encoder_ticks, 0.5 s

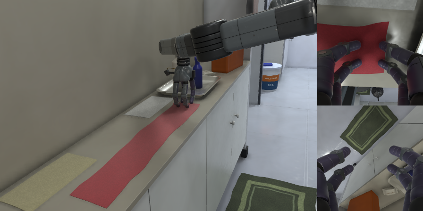R joints 95 30 -83 97 96 -99 -23, 643 -40 1124, 0 0 -100, 0 100 0, 79, tips 22 -49 176, 22 49 176, -22 49 176, -22 -49 176. L joints 65 55 -73 63 -101 81 -37, 689 424 863, 0 0 -100, 72 -69 0, 36, tips 22 27 176, 22 -29 176, -22 -28 176, -22 28 175. Torso joints 676. Camera -434 884 1320, 89 -26 -36, -31 -95 -7
3134,2395,1101,3147,3138,922,1785,79,22,-49,176,22,49,176,-22,49,176,-22,-49,176,2791,2675,1223,2760,899,2972,1622,36,22,27,176,22,-29,176,-22,-28,176,-22,28,175,676

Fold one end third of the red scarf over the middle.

3133,2393,1101,3144,3138,922,1784,80,22,-50,176,22,50,176,-22,50,176,-22,-50,176,2788,2673,1222,2756,901,2968,1619,13,22,19,176,22,-23,176,-22,-20,176,-22,21,175,676
